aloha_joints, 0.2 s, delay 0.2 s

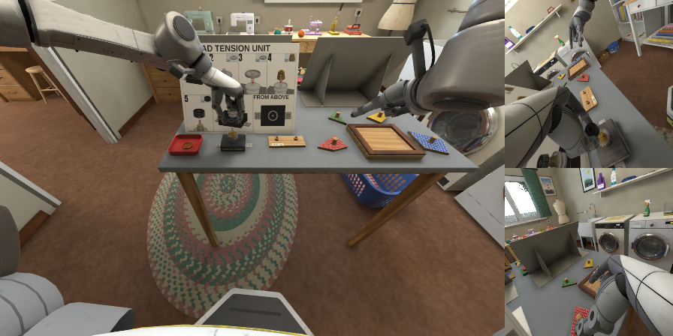R joints 115 86 -88 130 -115 82 -33, 565 -260 980, 61 35 -71, 49 -87 0, 50, tips 11 5 134, 16 97 136, 6 47 80, -11 43 71. L joints 116 62 -119 92 -23 46 115, 607 111 904, 0 0 -100, -14 99 0, 12, tips 15 -30 134, 17 -69 135, 7 -49 68, -11 -46 61. Torso joints 481. Base. Head 5 46. Camera 135 6 1181, 69 6 -72, 8 -100 0
[2.021, 1.086, -2.084, 1.609, -0.393, 0.808, 2.000, 0.12, 0.015, -0.030, 0.134, 0.017, -0.069, 0.135, 0.007, -0.049, 0.068, -0.011, -0.046, 0.061, 2.000, 1.509, -1.540, 2.272, -2.006, 1.429, -0.582, 0.49, 0.011, 0.005, 0.134, 0.016, 0.097, 0.136, 0.006, 0.047, 0.080, -0.011, 0.043, 0.071, 0.481, 0.000, 0.000, 0.000, 0.080, 0.800]

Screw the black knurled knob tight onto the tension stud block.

[2.005, 1.084, -2.084, 1.617, -0.398, 0.790, 1.995, 0.00, 0.013, -0.038, 0.132, 0.018, -0.062, 0.133, 0.007, -0.049, 0.069, -0.011, -0.046, 0.061, 2.000, 1.510, -1.540, 2.272, -2.006, 1.429, -0.582, 0.48, 0.011, 0.005, 0.134, 0.016, 0.097, 0.136, 0.006, 0.047, 0.080, -0.011, 0.043, 0.071, 0.481, 0.000, 0.000, 0.000, 0.079, 0.800]
